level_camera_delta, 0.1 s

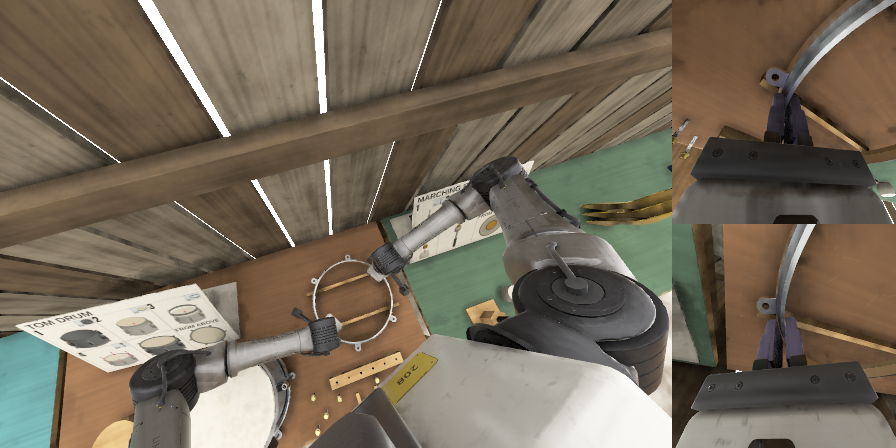R 148 812 150, 0 100 0, -67 0 -74, 9. L -31 814 -44, 0 100 -1, 67 0 74, 5. Base. Head -37 68. Camera 863, 0 93 37, 100 0 0

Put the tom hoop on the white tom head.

R500500500500500500491 L500500499500500500496
